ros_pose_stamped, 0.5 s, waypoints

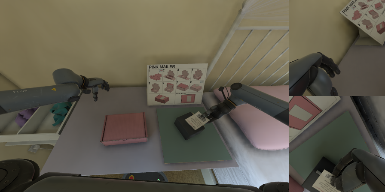R 444 -335 851, -41 90 -14, 6 -13 -99, 0, tips 19 39 123, 24 52 120, 6 51 118, -14 62 121. L 534 283 934, 8 -3 -100, -92 39 -9, 77, tips 12 16 120, 26 -76 125, 6 -79 125, -15 -74 121. Base. Head 3 48. Camera 129 4 1367, 67 3 -74, 5 -100 0
right_pose: {position: {x: 0.4438, y: -0.3346, z: 0.8509}, orientation: {x: -0.738, y: -0.159, z: 0.140, w: 0.641}}
right_gripper: {position: 0.0000}
right_thumb: {thumb_x: 0.0188, thumb_y: 0.0391, thumb_z: 0.1229}
right_index: {index_x: 0.0240, index_y: 0.0518, index_z: 0.1205}
right_middle: {middle_x: 0.0056, middle_y: 0.0505, middle_z: 0.1180}
right_ring: {ring_x: -0.0139, ring_y: 0.0621, ring_z: 0.1210}
left_pose: {position: {x: 0.5342, y: 0.2827, z: 0.9340}, orientation: {x: -0.553, y: 0.832, z: -0.038, w: 0.025}}
left_gripper: {position: 0.0769}
left_thumb: {thumb_x: 0.0119, thumb_y: 0.0159, thumb_z: 0.1202}
left_index: {index_x: 0.0262, index_y: -0.0759, index_z: 0.1248}
left_middle: {middle_x: 0.0056, middle_y: -0.0791, middle_z: 0.1248}
left_ring: {ring_x: -0.0150, ring_y: -0.0737, ring_z: 0.1211}
base: {forward: 0.0000, left: 0.0000, turn_left: 0.000}
head: {pan: 0.052, tilt: 0.839}

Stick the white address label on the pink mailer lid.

right_pose: {position: {x: 0.4444, y: -0.3353, z: 0.8564}, orientation: {x: -0.737, y: -0.159, z: 0.140, w: 0.641}}
right_thumb: {thumb_x: 0.0204, thumb_y: 0.0495, thumb_z: 0.1189}
right_index: {index_x: 0.0241, index_y: 0.0476, index_z: 0.1181}
right_middle: {middle_x: 0.0056, middle_y: 0.0472, middle_z: 0.1160}
right_ring: {ring_x: -0.0143, ring_y: 0.0626, ring_z: 0.1210}
left_pose: {position: {x: 0.5345, y: 0.2825, z: 0.9338}, orientation: {x: -0.553, y: 0.832, z: -0.038, w: 0.025}}
left_gripper: {position: 0.0768}
left_thumb: {thumb_x: 0.0120, thumb_y: 0.0160, thumb_z: 0.1204}
left_index: {index_x: 0.0274, index_y: -0.0759, index_z: 0.1249}
left_middle: {middle_x: 0.0056, middle_y: -0.0788, middle_z: 0.1255}
left_ring: {ring_x: -0.0151, ring_y: -0.0742, ring_z: 0.1211}
base: {forward: -0.0001, left: 0.0000, turn_left: 0.000}
head: {pan: 0.055, tilt: 0.838}
